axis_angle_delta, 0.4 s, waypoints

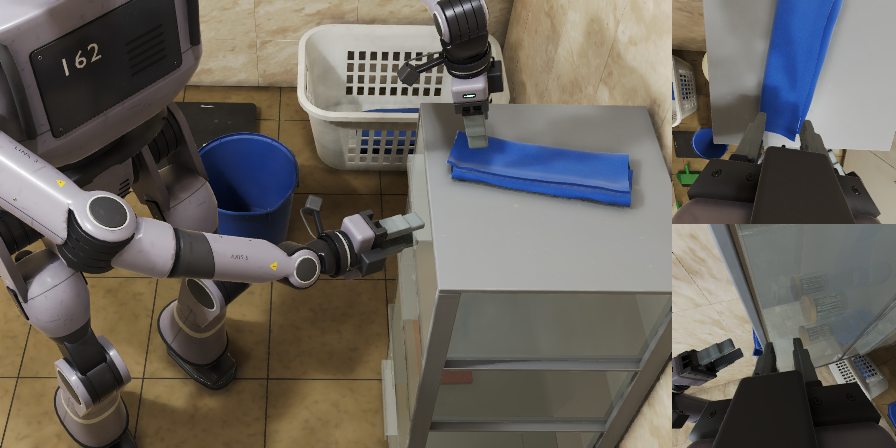R 494 249 185, 25 95 -21, -5 -20 -98, 27. L 484 403 297, 20 16 -97, 62 -79 -1, 50. Camera 1005 -475 1258, -43 47 -77, 71 70 3

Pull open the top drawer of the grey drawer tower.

right position: -1.7 -1.3 -0.1; rotation: -0.84 -0.46 0.27 0.7; gripper: 0.0
left position: 0.0 0.0 0.0
